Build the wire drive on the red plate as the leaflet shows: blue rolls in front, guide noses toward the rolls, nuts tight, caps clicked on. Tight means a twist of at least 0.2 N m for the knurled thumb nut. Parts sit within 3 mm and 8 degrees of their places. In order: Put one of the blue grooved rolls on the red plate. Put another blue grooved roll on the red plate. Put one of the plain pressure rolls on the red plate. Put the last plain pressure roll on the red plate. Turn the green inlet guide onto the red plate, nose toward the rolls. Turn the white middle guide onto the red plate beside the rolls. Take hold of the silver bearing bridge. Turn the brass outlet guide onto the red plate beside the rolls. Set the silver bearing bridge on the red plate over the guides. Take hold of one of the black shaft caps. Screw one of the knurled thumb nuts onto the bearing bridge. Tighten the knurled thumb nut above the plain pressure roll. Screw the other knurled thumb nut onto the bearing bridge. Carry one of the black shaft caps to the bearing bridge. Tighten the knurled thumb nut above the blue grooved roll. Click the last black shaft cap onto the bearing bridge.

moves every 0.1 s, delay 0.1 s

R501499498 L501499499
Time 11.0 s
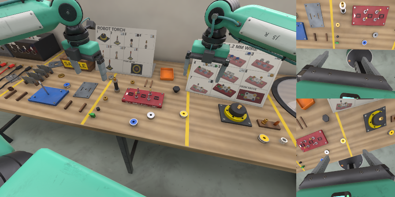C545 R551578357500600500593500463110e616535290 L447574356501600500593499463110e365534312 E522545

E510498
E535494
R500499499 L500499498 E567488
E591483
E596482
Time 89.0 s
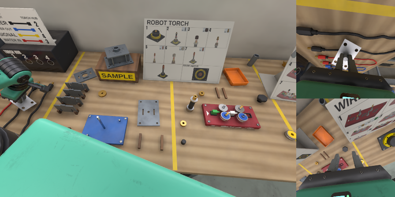C553 R650581361500600500589500455042e642540269 L353624343446584505487497401015e344557258 E521553

L500491499
L501489499
L501488499
L500490499
L500494499
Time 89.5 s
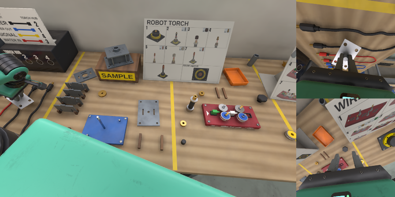C553 R650581361500600500589500455042e642540269 L353620343446584505487497401015e344556257 E521553

hold
hold
hold
R503499485500502500500 L501485499502500500500
R505500470500505500500 L505471500504501498500e501505493
R509499455500507500500 L517462501503503496500e501507499
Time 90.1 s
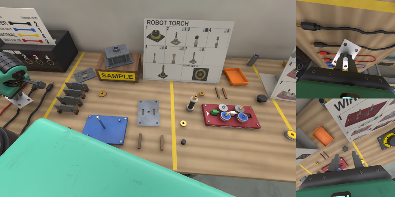C554 R651581357500600500589500453042e646540263 L353616343447584506487499401015e344557254 E521553

R510499448500508501497 L530462503501504495500e500504510
R510500445500509501500 L543473507499504495500e500502525
R510500444500509501497 L553485509498504495500e501498537
R510500444500509500500 L557495510498505495500e502495541
R510499444499509500500 L557499509499505494500e505497542
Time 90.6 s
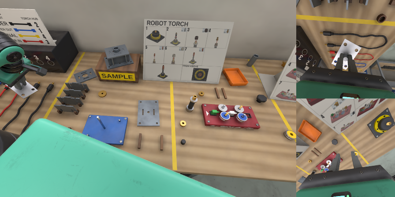C553 R655581331500600501580500441036e657543236 L373603347455589510479500402015e344558267 E521553

R509498443499509501500 L556499509499505494500
R509499442500510501495 L557500508498505494500
R510500443500510501500 L557500508498504494500
R510501444499509500500 L558500509498504494500
R509506446499509500500 L557500509499505494500
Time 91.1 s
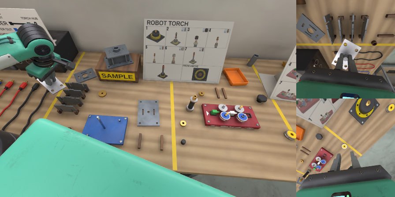C553 R660581302500600501569501428031e660547208 L403603352465593511471500404015e350554291 E521553

R509513448499509501500 L557500509499505493500
R507527456500509501500 L557500508498505493500
R505538467500509500500 L556499509498505494500
R503542480499508500500 L556499509498505494500e532489546
R501539490500507500500 L556500509498504494500
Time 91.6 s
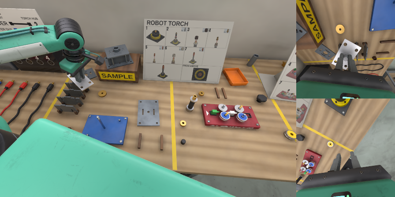C553 R664594281500600500556500417031e657552188 L433603357476597510463501407015e362550316 E521553

R500530496500505500500 L556499509498504494500
R499520497500503500500 L556500509498505494500
R499509498 L556499509498505494500
R499503499 L556499508498505494500e540495534
L556499508497505495500e541496532
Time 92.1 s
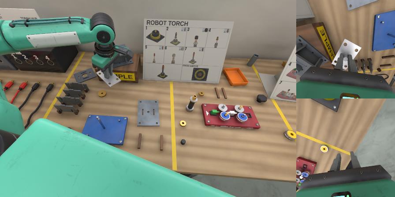C553 R664606279500600500551500414031e657553185 L463603361487599507455500411015e382547336 E521553

L556499508497505495500e544498530
L556500508498504494500e543498526
L554499508498504494500
R499498499 L546499507498504495500
L538499506498503496500
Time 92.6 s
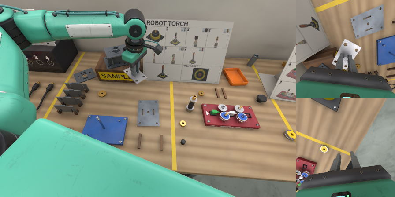C553 R664607279500600500551500414031e656553185 L492603366496600502448500415015e404546349 E521553

L528499504499502497500
L518499503499502498500
L508499501
hold
L498499500501500499500
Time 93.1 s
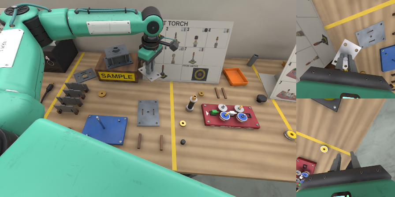C553 R664606279500600500551500414031e656553185 L504603367499600500445500416015e411547352 E521553

L498499500
hold
hold
hold
R498499500 L498499500
R497498500 L497499500
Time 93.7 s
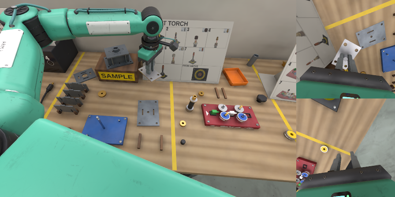C553 R664606279500600500551500414031e656553185 L503603367500600501445501416015e411547352 E521553

hold
hold
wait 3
R499497500 L498500499
R499494500e501494502 Le501496500
R499492499e501492502
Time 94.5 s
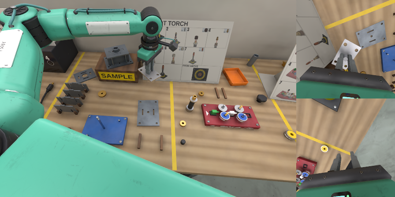C553 R664606279500600500551500414031e657553186 L503604367500600501445501416015e410547351 E521553

R498490499e500490502 Le502494501
R498490499e501490502 Le502495501
R499487500e501488503 Le502494501
R499486500e501487502 Le502494501
R499484499e501486502 Le502493501
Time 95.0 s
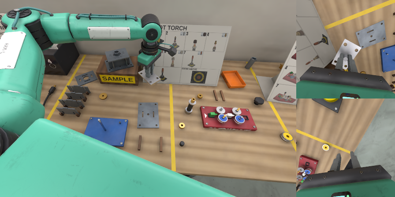C553 R664606279500600500551500414031e656553186 L503610368500600501445501416015e411550352 E521553

R499483499e501484502 Le502491501
R499482499e501482502 Le502491501
R499481500e501481503 Le502490501
R498479500e501480503 Le503490501
R498478499e501479502 Le503489501
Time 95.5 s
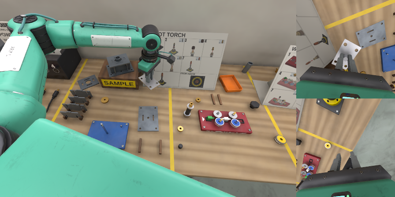C553 R664607279500600500551500414031e657553186 L503620368500600501445501416015e411554352 E521553

R499477499e501478502 Le503489501
R499477499e501478502 Le503488501
R499476499e501477503 Le503488501
R498475499e501477502 L499499499e504488501
R499474499e501477503 Le504488501
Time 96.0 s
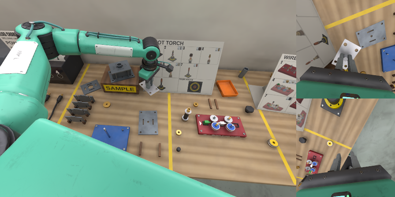C553 R664606279500600500551500414031e656553185 L503631368500600501445501416015e412559352 E521553

R499475500e501478503 Le504489500
R499475500e501478503 Le504489500
R498475499e501477503 Le504489500
R498475499e501477502 Le504488500
R499476499e501477502 L498499499e504488500
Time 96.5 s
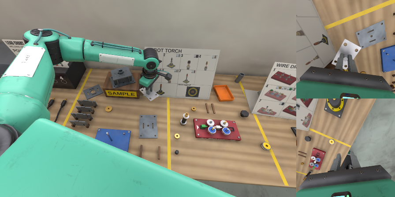C553 R664605279500600500551500414031e656553185 L503643367500600501445501416015e413565352 E521553

R499476499e501477503 Le504488500
R499476499e501477503 Le505489500
R498478499e501478503 Le505489500
R498478500e501479503 Le505489500
R498480500e501480503 Le505490500
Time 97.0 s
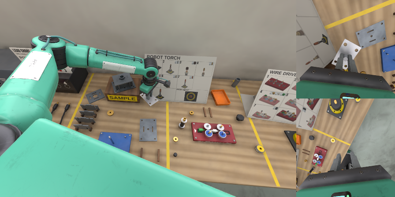C553 R664605279500600500551500414031e656553185 L503655368500600501445501416015e415570352 E521553

R499481500e501481503 Le505491499
R499482499e501480502 L498498499e505490499
R499483499e501482502 Le505491499
R498484499e501485502 L499498499e504493500
R498487499e501488503 Le504495500
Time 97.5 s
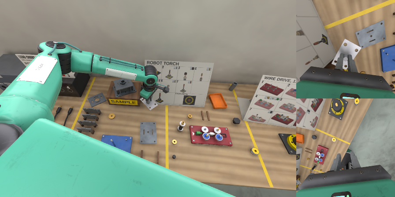C553 R664607279500600500551500414031e656553185 L503664367500600501445501416015e417575351 E521553

R499488500e501490503 Le504495500
R499489499e501491503 Le503496500
R498491499e501493503 L499498499e503497500
R498493499e501495502 Le503498500
R498495499e501496503
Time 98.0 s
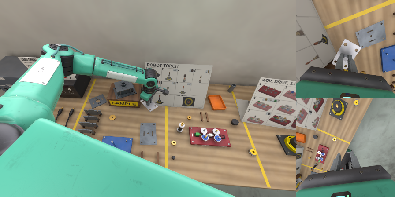C553 R664606279500600500551500414031e656553185 L503668367500600501445501416015e418576351 E521553

hold
hold
hold
B500499501
B499496503
B498491507
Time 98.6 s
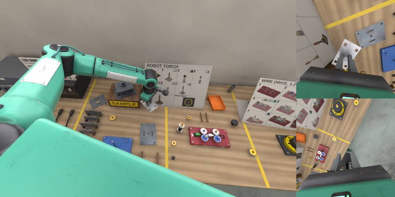C553 R664606279500600500551500414031e657553185 L503669367500600501445501416015e418577351 E521553

B497485512
B496479517
B495474520
B495469524
B494464528
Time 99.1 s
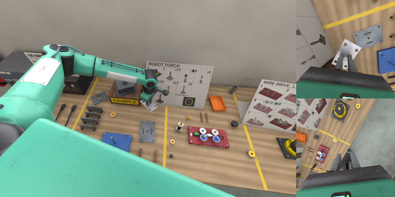C553 R664606279500600500551500414031e659553186 L503668367500600501445501416015e419577349 E521553

B493459533
B492454536
B492450539
B492447542
B491443545
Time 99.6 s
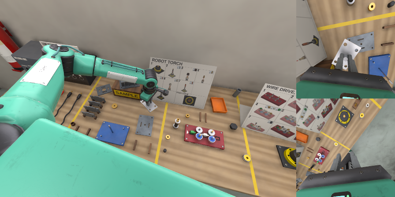C553 R664606279500600500551500414031e660553186 L503668367500600501445501416015e419577348 E521553

B490439548
B490436551
B490433553
B490430555
B490429556
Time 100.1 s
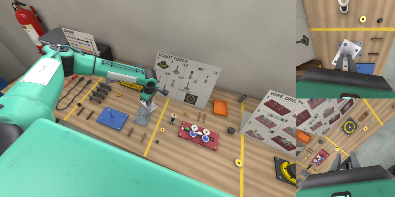C553 R664606279500600500551500414031e661553187 L503668367500600501445501416015e419577347 E521553

B490428557
B489427557
B489426558
B489425559
B489424560
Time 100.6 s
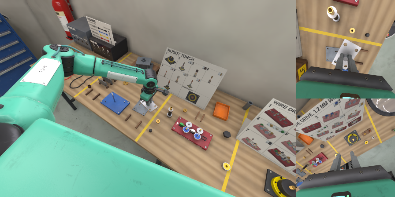C553 R664606279500600500551500414031e661553187 L503668368500600501445501416015e419577347 E521553

B489425559
B489426558
B490428557
B490430555
B490433553
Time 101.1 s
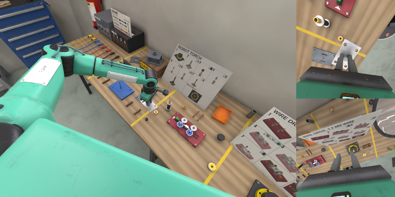C553 R664606279500600500551500414031e660553187 L503668368500600501445501416015e418577348 E521553

B490435551
B490437550
B491440547
B491444544
B492448541
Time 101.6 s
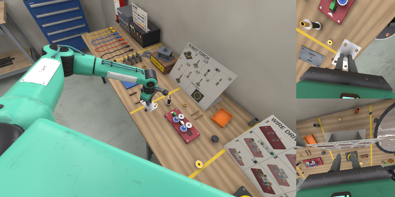C553 R664606279500600500551500414031e659553187 L503668368500600501445501416015e418577349 E521553

B492453537
B493457534
B493462530
B494466527
B495471523
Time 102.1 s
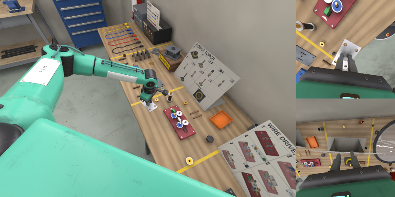C553 R663606279500600500551500414031e658553186 L503668368500600501445501416015e418577349 E521553

B496477518
B497482514
B498487510
B499493506
hold
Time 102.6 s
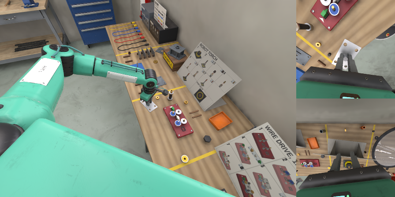C553 R663606279500600500551500414031e656553186 L503668368500600501445501416015e417577351 E521553

hold
hold
hold
hold
E493500
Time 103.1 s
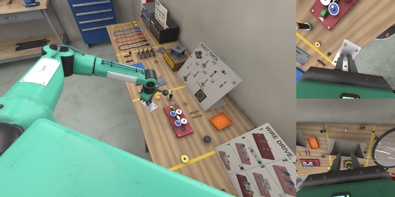C553 R664606279500600500551500414031e656553185 L503668367500600501445501416015e418577351 E521553

E471500
E438500
E405500
E385499
E384499
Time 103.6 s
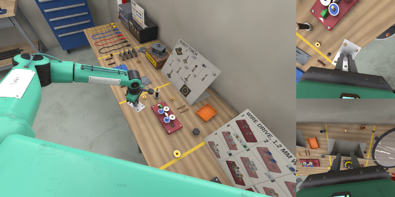C553 R646606319500600500571500430031e663553227 L468668363500600501469501405015e390577325 E506553

E402499
E436500
hold
hold
hold
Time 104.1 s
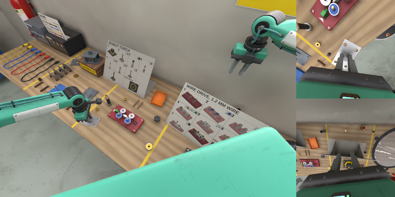C553 R599606370500600500593500464031e651553292 L418668339500600501509501400015e361577273 E482553

hold
hold
hold
R501511502
R504526506501501500500
R506538509502501499500
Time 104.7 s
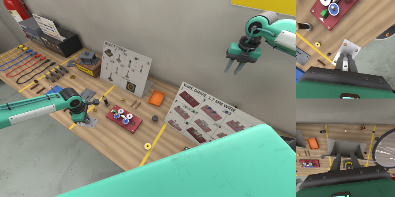C553 R598611372500600500593500464031e650553294 L417668339500600501510501401015e361577273 E482553

R507543511502501499500
R508545511502501499500
R508546511502502499500
R507546511503502499500
R506546510
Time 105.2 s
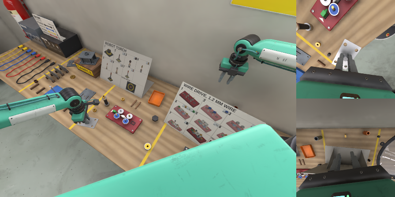C553 R603636379502600503592500462031e648556299 L417668339500600501510501401015e361577272 E482553

R505546508
R504547506e489508519
R503548503e488509519
R502547502e488510518
R501547500501500500500e487513518
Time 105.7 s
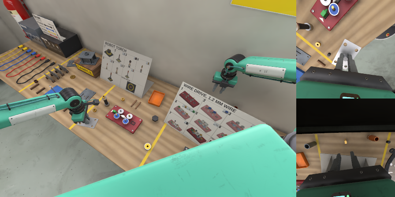C553 R605662382502600504592500462031e642560308 L417668338500600501510501401015e361577272 E482553

R500546499
R499544498
R499540499
R499531499
R500521498
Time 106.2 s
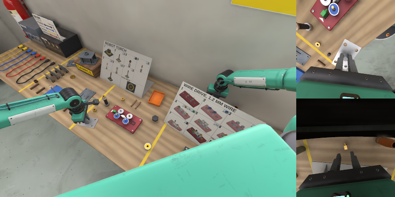C553 R605684382501600504592500462031e636568315 L417668338500600501510501401015e361577272 E482553

R500510498
R499503499
R499499499
hold
hold
R501508501501501499500
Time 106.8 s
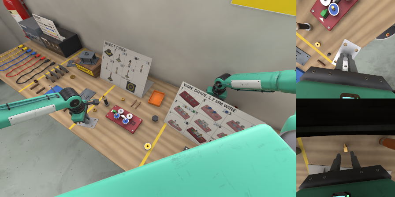C553 R605687382501600504592500462031e635570316 L417668338500600501510501401015e361577272 E482553

R502517503502502499500
R501522503
R500520501
R499515499
R500509499
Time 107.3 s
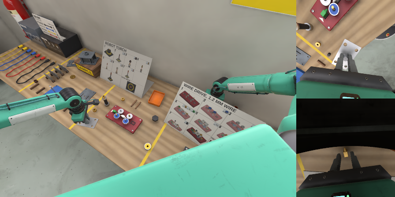C553 R605697384502600506592500460031e630576319 L417668338500600501510501401015e361577272 E482553

R500504499
hold
hold
R499498499501500500469
hold
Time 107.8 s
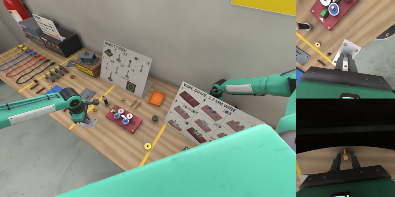C553 R606699384502600506592500460030e630576320 L417668338500600501510501401015e361577272 E482553

hold
hold
hold
hold
R499484498
R499469498e509482496
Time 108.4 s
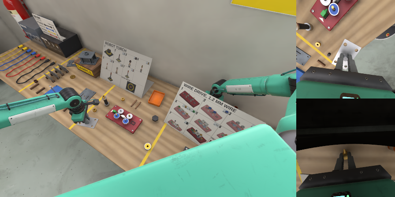C553 R605698384502600506592501460013e631575319 L417668338500600501510501401015e361577272 E482553

R499454498
R498446497
R497441496
R495442497499500500500
R488444500
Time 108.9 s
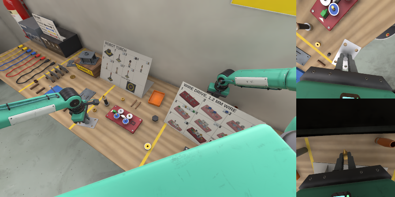C553 R605673383502600507592501460013e640563310 L417668338500600501510501401015e361577272 E482553

R480447504
R469453508
R461460511
R454469515e482495525
R450477517e476496531
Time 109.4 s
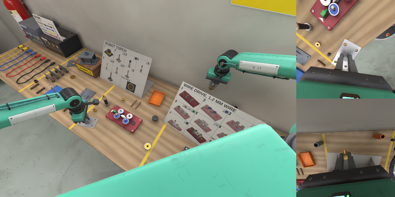C553 R591649387502600506592500460013e638559314 L417668339500600501510501401015e361576272 E482553

R448484520e469498537
R447490520
R447493522
R447496522
R447499519501496500500
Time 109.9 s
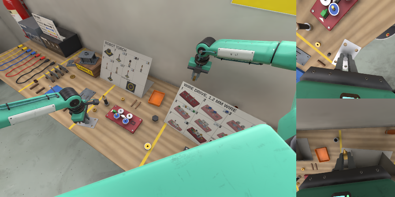C553 R564642398502600506592500460013e621559331 L417668338500600501510501401015e361576272 E482553

R446500515501492500500
R445502506501485500500
R445506494501480500500
R448509480500477500500
R453511470500476500500e477504511
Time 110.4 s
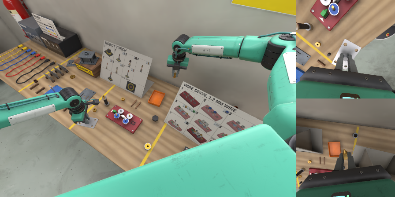C553 R535645401501600507599500483013e604562342 L417668338500600501510501401015e361576272 E482553

R457511465500476501500
R458511462500477501500
R459513461500477500500
R459513461500477500500
R459513460500476500500
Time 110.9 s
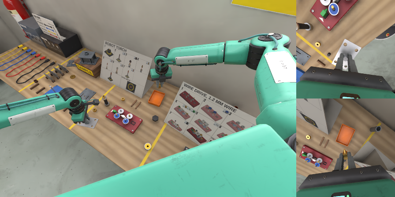C553 R513652383498600507597500526013e594565346 L417668338500600501510501401015e361577272 E482553

R459513460500476500500
R459513460500477500500
R460513461500477500500e465508508
R460513461500476500500
R460515462500476501500
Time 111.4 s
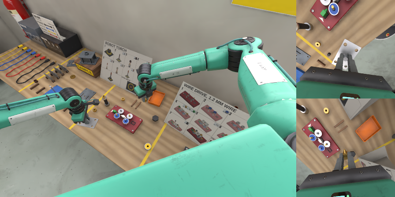C553 R491659363496600506577500564013e578570350 L417668338500600501510501401015e361576272 E482553

R464525465499478500500
R470533471500480500500
R481541481500488500500
R493545490500495501500
R499538496
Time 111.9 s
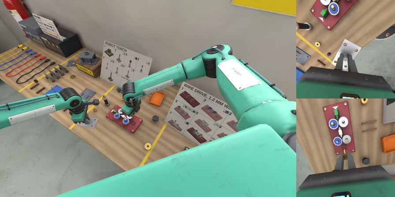C553 R476676349495600503553500585013e563582350 L417668338500600501510501401015e362577272 E482553

R501527499
R501514500
R502505500
R501500500
hold
